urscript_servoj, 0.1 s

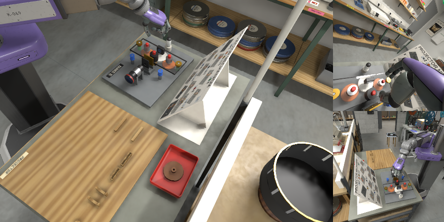R joints -60 99 94 3 -62 -4, 364 602 185, 0 0 -100, 43 90 0, 44, tips 15 18 122, 24 77 123, 6 78 123, -8 30 75, -18 30 67. Torso joints 662. Base. Camera 1033 111 842, -42 37 -83, 59 80 6
servoj([-1.0540, 1.7194, 0.094, 0.0501, -1.0773, -0.0763])
rq_move(134)
set_thumb([0.015, 0.018, 0.122])
set_index([0.024, 0.077, 0.123])
set_middle([0.006, 0.078, 0.123])
set_ring([-0.008, 0.030, 0.075])
set_little([-0.018, 0.030, 0.067])
set_torso([0.662])
set_base([0.000, 0.000, 0.0000])

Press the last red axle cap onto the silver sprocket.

servoj([-1.0367, 1.7338, 0.100, 0.0583, -1.0906, -0.0940])
rq_move(133)
set_index([0.024, 0.078, 0.122])
set_middle([0.006, 0.077, 0.123])
set_ring([-0.008, 0.030, 0.076])
set_little([-0.018, 0.031, 0.069])
set_base([0.000, 0.000, 0.0002])
